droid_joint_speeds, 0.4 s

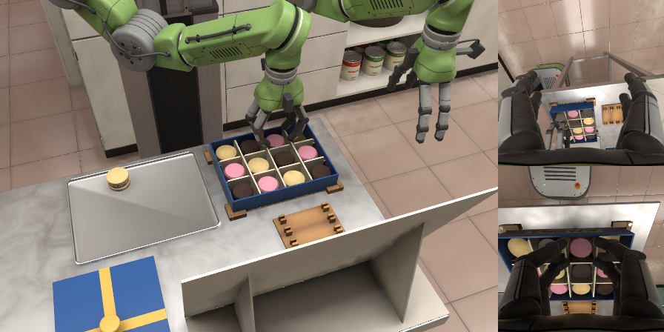R joints -54 9 27 79 115 154 76, 345 161 935, 0 0 -100, -5 100 0, 39, tips 18 -28 147, 18 27 147, -18 27 147, -18 -27 147. L joints 29 -13 79 52 74 -164 -142, 447 401 1034, 0 0 -100, 99 -13 0, 126, tips 19 73 147, 18 -74 146, -18 -74 146, -18 74 146. Torso joints 788. Base. Camera 1014 -100 1630, -64 19 -75, 28 96 1

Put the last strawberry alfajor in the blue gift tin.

[0.01, -0.03, 0.10, 0.01, -0.21, 0.24, -0.22, 0.69, 0.000, 0.000, 0.000, 0.000, 0.000, 0.000, 0.000, 0.002, 0.000, 0.000, -0.002, -0.001, 0.00, -0.01, 0.09, -0.07, 0.03, -0.03, 0.03, 0.00, 0.000, 0.000, 0.000, 0.000, 0.000, 0.000, 0.000, 0.000, 0.000, 0.000, 0.000, 0.000, -0.015, 0.000, 0.000, 0.000]
